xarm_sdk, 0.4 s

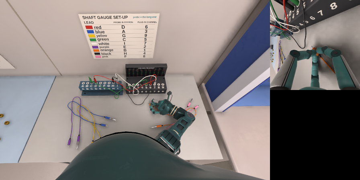R 467 -206 879, 58 49 -65, -49 -42 -76, 4, tips 0 -4 146, 12 7 151, -11 7 151. Base. Camera 100 -14 1646, 55 -11 -83, -20 -98 0
arm.set_servo_cartesian([467.1, -206.2, 878.6, -130.5, 0.1, -49.5])
arm.set_gripper_position(22)
arm.move_thumb(0.0, -4.0, 146.0)
arm.move_index(11.6, 6.7, 150.9)
arm.move_middle(-11.5, 6.6, 151.0)
base.move(0.0, 0.0, 0.0)

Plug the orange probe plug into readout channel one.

arm.set_servo_cartesian([466.6, -206.1, 906.6, -130.4, 0.1, -49.5])
arm.set_gripper_position(0)
arm.move_thumb(0.0, -3.8, 145.9)
arm.move_index(-3.3, -1.7, 141.7)
arm.move_middle(3.5, -1.8, 141.9)
base.move(0.1, 0.0, 0.0)
